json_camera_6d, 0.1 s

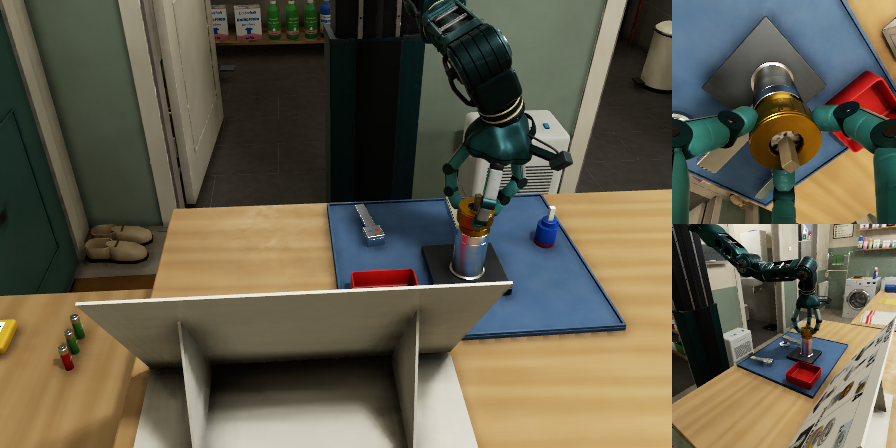R 212 -22 927, -15 84 53, -92 8 -39, 46, tips 0 -31 151, 28 16 151, -27 16 151. Base. Camera 1546, 0 -81 -58
{"arm": {"position": [0.212, -0.022, 0.927], "rotation": [0.367, 0.543, -0.755, -0.918, 0.083, -0.387], "gripper": 0.046, "thumb": [0.000, -0.031, 0.151], "index": [0.028, 0.016, 0.151], "middle": [-0.027, 0.016, 0.151]}, "base": [0.000, 0.000, 0.000]}

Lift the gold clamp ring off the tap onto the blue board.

{"arm": {"position": [0.212, -0.031, 0.920], "rotation": [0.334, 0.550, -0.765, -0.930, 0.064, -0.361], "gripper": 0.032, "thumb": [0.000, -0.001, 0.136], "index": [-0.008, -0.005, 0.128], "middle": [0.009, -0.006, 0.128]}, "base": [0.000, 0.000, 0.000]}
